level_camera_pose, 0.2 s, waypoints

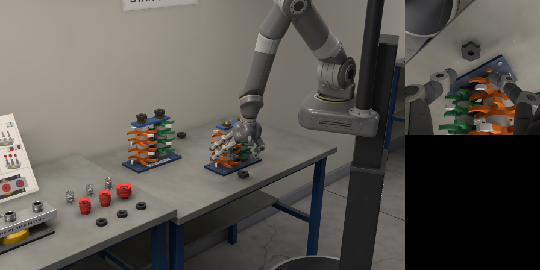R 170 806 1909, -5 95 30, -100 -3 -6, 53, tips 0 -39 176, 30 125 157, 0 37 178, -30 125 157. Base. Camera 903, 0 35 94, 100 -1 0
R543701727495595530400497494053t500500500i500500500m500500500r500500500 B500500500

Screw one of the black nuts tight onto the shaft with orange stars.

R542707727494595529400496491053i500499501
